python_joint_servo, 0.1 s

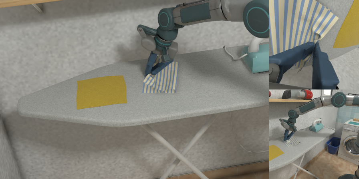R joints 57 82 34 14 46 39, 527 -690 904, 32 -18 -93, 91 -20 36, 2. Torso joints 316. Camera 722 575 1749, -8 -81 -58, -99 15 -7
arm.servo_j([0.996, 1.423, 0.592, 0.240, 0.797, 0.672])
arm.gripper.move(0.002)
torso.move(0.316)

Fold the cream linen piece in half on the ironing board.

arm.servo_j([0.994, 1.429, 0.575, 0.303, 0.767, 0.626])
arm.gripper.move(0.020)
